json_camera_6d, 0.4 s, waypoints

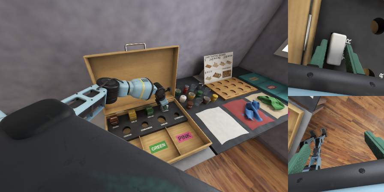R 563 94 204, 0 73 68, 90 30 -32, 110. L 162 81 762, 36 59 72, 33 64 -69, 35. Base. Head 26 43. Camera 1446, 0 -73 -68
{"right": {"position": [0.563, 0.094, 0.204], "rotation": [0.434, -0.615, 0.658, 0.901, 0.297, -0.316], "gripper": 0.110}, "left": {"position": [0.162, 0.081, 0.762], "rotation": [0.874, -0.485, -0.036, 0.329, 0.645, -0.690], "gripper": 0.035}, "base": [0.000, 0.000, 0.000], "head": [0.449, 0.751]}

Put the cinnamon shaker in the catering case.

{"right": {"position": [0.563, 0.094, 0.204], "rotation": [0.434, -0.615, 0.658, 0.901, 0.297, -0.316], "gripper": 0.110}, "left": {"position": [0.132, 0.044, 0.703], "rotation": [0.874, -0.485, -0.037, 0.329, 0.645, -0.690], "gripper": 0.041}, "base": [0.000, 0.000, 0.000], "head": [0.448, 0.752]}
